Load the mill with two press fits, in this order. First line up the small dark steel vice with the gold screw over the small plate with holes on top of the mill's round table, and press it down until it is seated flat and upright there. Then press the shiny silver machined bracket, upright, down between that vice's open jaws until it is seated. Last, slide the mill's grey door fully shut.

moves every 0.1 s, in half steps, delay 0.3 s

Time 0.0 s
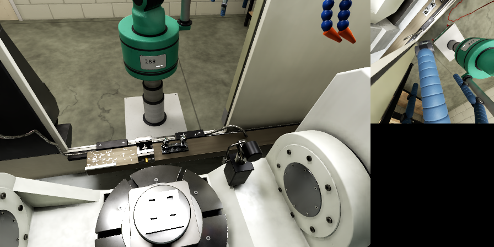C550 R543589469500600500402500479128e452478551

hold
R493506494
R483518486
R467534471
R453548456
R442560446
R435568442
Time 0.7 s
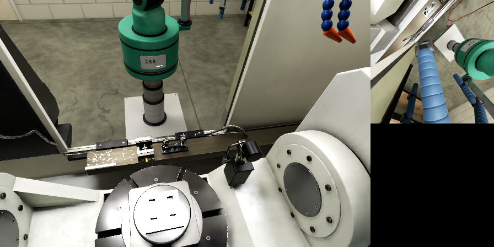C550 R539593466500600500402500479128e453479550

R434570443
R433570441
R433570441
R433570441496498502500
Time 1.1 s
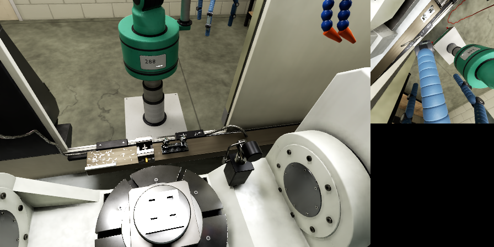C550 R528604456501600501402501479128e455479548

R433570441
R433570441
R435570440
R434570443
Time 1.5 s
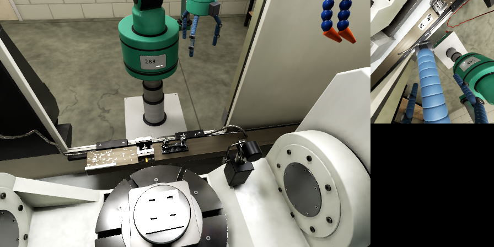C550 R515619444501600501402501478128e460481541

R434570443
R435572442
R438574443
R441578444
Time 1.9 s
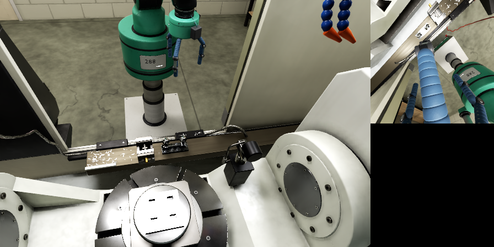C550 R499635431501600501402501478128e465484526

R442580446496498502500
R442584447
R446588450
R449590453
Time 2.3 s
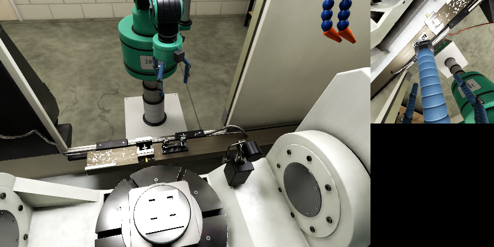C550 R487651419501600501403501477128e466490509

R452592454
R453592456
R456594458
R458598462
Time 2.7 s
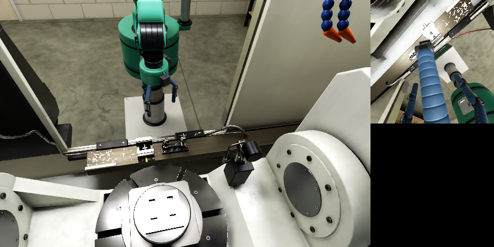C550 R476670409501600501403501477128e465499491

R460600466
R461602468498498501500
R466600469
R472596473
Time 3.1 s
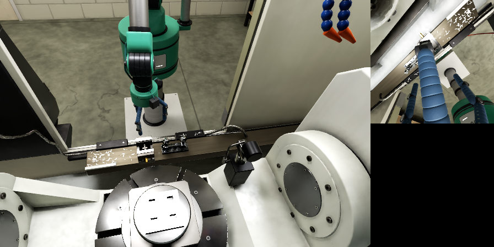C550 R468690401501600501403501477128e462511474

R480580481
R485558487
R492532493
hold
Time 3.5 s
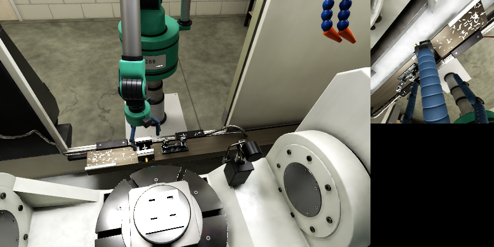C550 R462709396501600501403501476128e460525459

hold
hold
R500502500
R503514501
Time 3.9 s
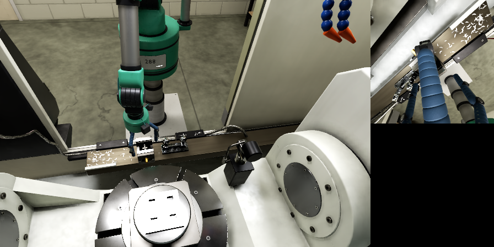C550 R460713395500600500403500476128e459528457

R503530501
R503552501
R503566501
R502570504
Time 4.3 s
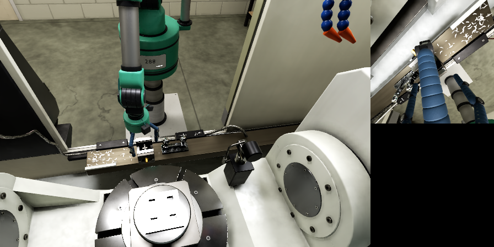C550 R461716395500600500403500476128e459530456

R500560500498500501500
R498544501
R500532500
R500516500
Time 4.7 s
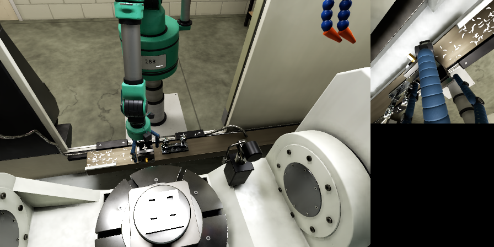C550 R461730395500600500403500476128e460540449

hold
hold
R500498500500500500462
hold
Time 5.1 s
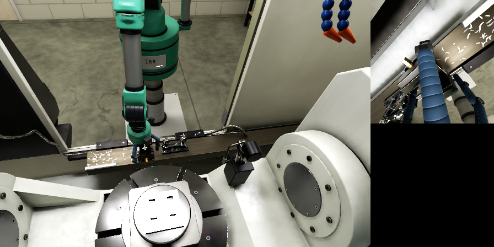C550 R461734395500600500403500476128e460543447

hold
hold
hold
hold
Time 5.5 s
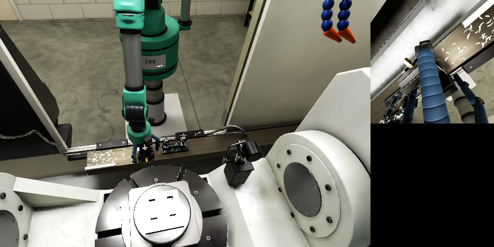C550 R461734395500600500403500476127e460543447

hold
hold
R501486502
R501470502
R499440498
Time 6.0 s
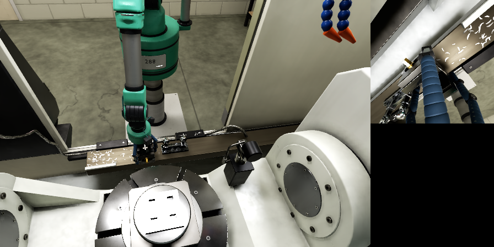C550 R461734395500600500403500476107e460543447

R500406491
R501362484e495418560
R503352483
R506354471
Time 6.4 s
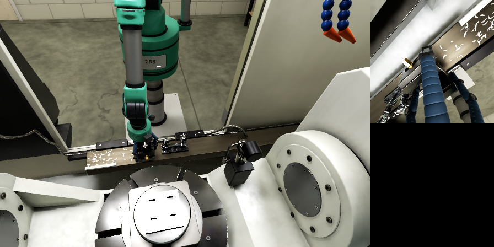C550 R461727396499600500403499476107e460537451

R508368465499502498500
R513370452
R517372446
R518378434
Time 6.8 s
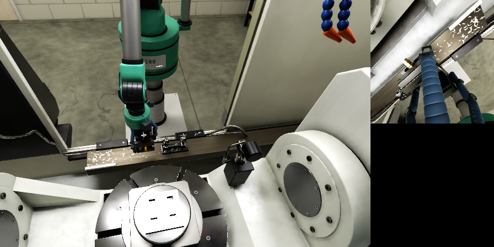C550 R462702392499600500403499476107e460521463

R521384426499502498500
R524388418
R528392414
R530398409
